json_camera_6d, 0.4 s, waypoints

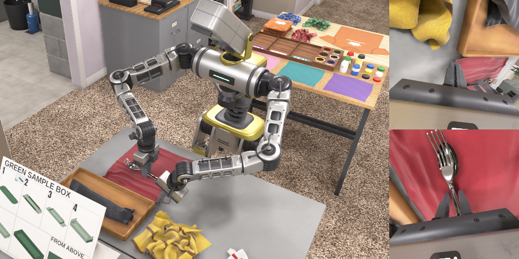R -193 170 1621, -5 80 60, 52 -49 70, 22. L -123 261 1506, -43 56 71, -74 -67 8, 2. Base. Camera 1952, 5 -80 -59
{"right": {"position": [-0.193, 0.170, 1.621], "rotation": [-0.855, -0.344, 0.387, 0.516, -0.490, 0.703], "gripper": 0.022}, "left": {"position": [-0.123, 0.261, 1.506], "rotation": [-0.517, 0.490, -0.702, -0.740, -0.667, 0.079], "gripper": 0.002}, "base": [0.000, 0.000, 0.000]}

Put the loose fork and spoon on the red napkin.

{"right": {"position": [-0.194, 0.147, 1.604], "rotation": [-0.864, -0.335, 0.375, 0.500, -0.496, 0.710], "gripper": 0.022}, "left": {"position": [-0.124, 0.261, 1.506], "rotation": [-0.516, 0.490, -0.702, -0.758, -0.643, 0.108], "gripper": 0.005}, "base": [0.000, 0.000, 0.000]}
